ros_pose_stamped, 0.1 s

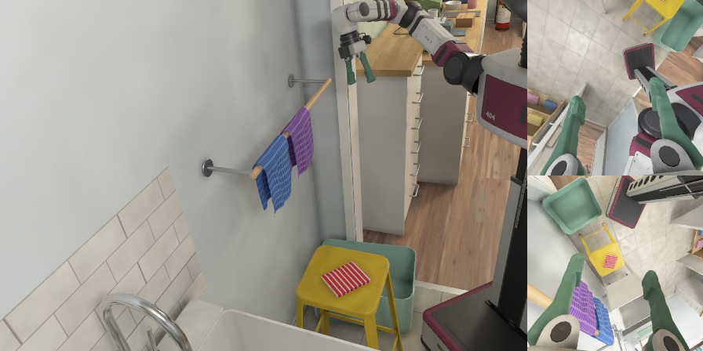R 320 -412 1229, -7 31 -95, -14 94 32, 92. L 270 285 1345, 0 0 -100, 0 -100 0, 100. Camera 1024 827 1799, -21 -82 -54, -93 34 -15
right_pose: {position: {x: 0.3199, y: -0.4123, z: 1.2293}, orientation: {x: 0.076, y: -0.984, z: -0.161, w: 0.023}}
right_gripper: {position: 0.0924}
left_pose: {position: {x: 0.2701, y: 0.2852, z: 1.3448}, orientation: {x: 1.000, y: 0.000, z: 0.001, w: 0.001}}
left_gripper: {position: 0.1000}

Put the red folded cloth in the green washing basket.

right_pose: {position: {x: 0.3440, y: -0.3848, z: 1.1918}, orientation: {x: 0.115, y: -0.972, z: -0.207, w: 0.006}}
right_gripper: {position: 0.0894}
left_pose: {position: {x: 0.2701, y: 0.2879, z: 1.3440}, orientation: {x: 1.000, y: 0.000, z: 0.001, w: 0.001}}
